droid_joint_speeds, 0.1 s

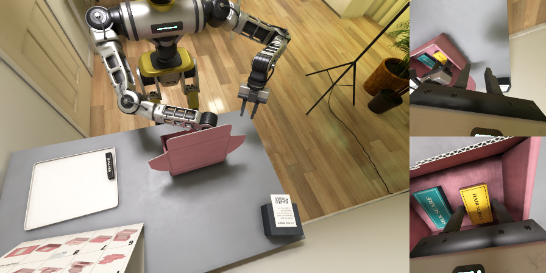R joints 61 -3 -73 63 56 -92 60, 468 55 37, 1 0 -100, -1 100 0, 64. L joints 50 63 -46 122 70 -84 12, 435 243 182, 35 -17 -92, 60 80 8, 33. Torso joints 394. Base. Camera 799 -104 801, -44 20 -87, 31 95 6

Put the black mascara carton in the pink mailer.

[0.24, 0.07, 0.21, 0.38, 0.15, -0.45, 0.16, 0.42, 0.00, 0.01, 0.00, 0.01, 0.00, 0.00, 0.01, 0.70, 0.001, 0.000, 0.000, 0.00]
